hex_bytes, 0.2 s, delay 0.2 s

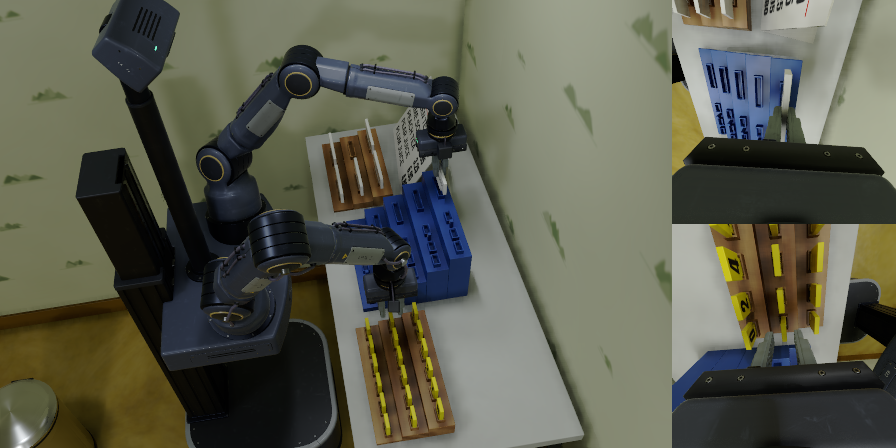R 22 1267 831, 0 100 0, -99 0 -13, 29. L 159 1144 1146, 0 100 0, 99 0 13, 7. Base. Camera 1370, -6 75 65, 100 8 0

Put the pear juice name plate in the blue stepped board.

800800800800800800BD98067F983E800800800FFC800800800
